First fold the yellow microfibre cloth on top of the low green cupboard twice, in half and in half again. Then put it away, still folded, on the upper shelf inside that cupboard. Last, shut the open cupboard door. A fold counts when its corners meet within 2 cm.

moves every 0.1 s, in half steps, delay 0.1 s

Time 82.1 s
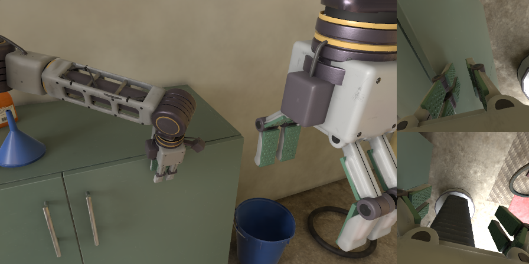C530 R533554312499600499541500409112e536512212 L485620409484591538536541416034e396552404

L522430449495500497526
L522430447495498497500
L520434450495498497500
L518442456494498500500e530486503
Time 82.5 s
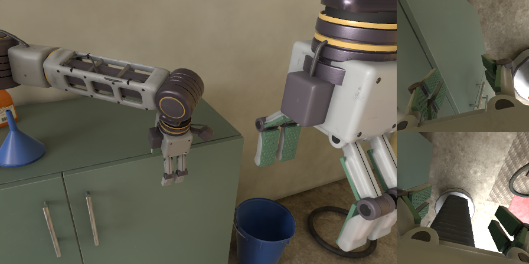C530 R533554312499600499541500409112e536512212 L489605398486593534538537415079e401550404

L513458468496500499500e525486502
L507474480
hold
hold
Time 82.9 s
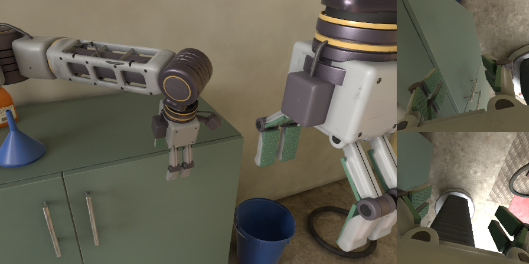C530 R533554312499600499541500409112e536512212 L492598392487594532538535414079e404548404

L498496499
hold
hold
hold
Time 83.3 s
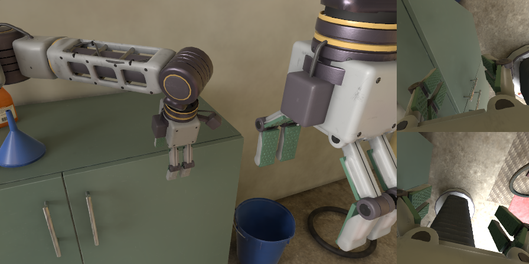C530 R533554312499600499541500409112e536512212 L492598392487594532538534414079e404548404

hold
hold
hold
hold
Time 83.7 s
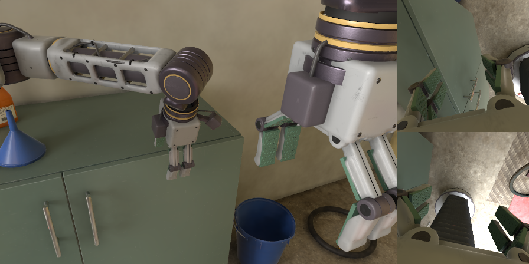C530 R533554312499600499541500409112e536512212 L492598392487594532538534414079e404548404

done
